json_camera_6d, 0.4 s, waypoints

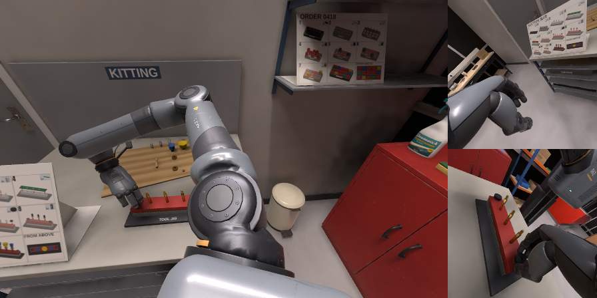R -316 179 572, 0 80 60, 73 41 -55, 21, tips 16 28 123, 25 66 124, 6 65 124, -13 40 66. L -456 404 -65, 0 80 60, 87 30 -40, 32, tips 17 -22 124, 26 -71 124, 6 -71 124, -13 -40 67. Base. Head -77 36. Camera 1414, 0 -80 -59
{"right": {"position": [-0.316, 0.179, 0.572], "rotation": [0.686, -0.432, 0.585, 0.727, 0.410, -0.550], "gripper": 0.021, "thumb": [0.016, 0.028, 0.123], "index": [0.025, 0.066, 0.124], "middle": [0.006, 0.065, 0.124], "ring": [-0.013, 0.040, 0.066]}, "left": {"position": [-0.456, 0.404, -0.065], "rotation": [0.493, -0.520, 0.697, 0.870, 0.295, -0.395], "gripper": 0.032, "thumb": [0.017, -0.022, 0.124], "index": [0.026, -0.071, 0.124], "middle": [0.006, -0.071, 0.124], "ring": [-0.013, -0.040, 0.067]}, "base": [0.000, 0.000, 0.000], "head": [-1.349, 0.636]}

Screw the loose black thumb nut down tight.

{"right": {"position": [-0.314, 0.180, 0.571], "rotation": [0.998, 0.038, -0.053, -0.065, 0.597, -0.799], "gripper": 0.003, "thumb": [0.021, 0.056, 0.113], "index": [0.024, 0.053, 0.120], "middle": [0.006, 0.052, 0.119], "ring": [-0.013, 0.040, 0.061]}, "left": {"position": [-0.456, 0.404, -0.066], "rotation": [0.494, -0.519, 0.698, 0.870, 0.296, -0.395], "gripper": 0.032, "thumb": [0.017, -0.022, 0.124], "index": [0.026, -0.071, 0.124], "middle": [0.006, -0.071, 0.124], "ring": [-0.013, -0.040, 0.066]}, "base": [0.000, 0.000, 0.000], "head": [-1.349, 0.636]}
